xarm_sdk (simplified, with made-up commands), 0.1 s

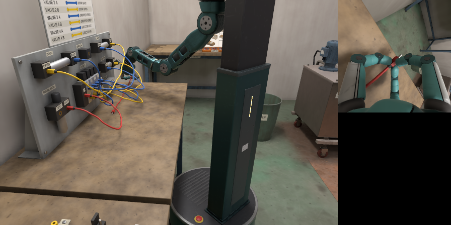R 704 89 845, 48 -46 -74, -34 -88 33, 12, tips 0 -16 135, 10 6 133, -14 8 136. Base. Camera -689 864 1290, 71 -56 -42, -63 -78 -2
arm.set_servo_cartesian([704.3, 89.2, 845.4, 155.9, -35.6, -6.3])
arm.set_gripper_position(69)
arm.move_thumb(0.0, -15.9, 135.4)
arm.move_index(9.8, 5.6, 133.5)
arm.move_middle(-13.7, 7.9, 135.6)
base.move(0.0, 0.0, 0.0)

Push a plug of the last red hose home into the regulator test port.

arm.set_servo_cartesian([705.2, 80.7, 857.9, 156.1, -37.5, -2.5])
arm.set_gripper_position(0)
arm.move_thumb(0.0, -13.0, 132.9)
arm.move_index(10.1, 5.5, 133.7)
arm.move_middle(-10.4, 5.7, 133.2)
base.move(-0.4, 0.0, 0.0)
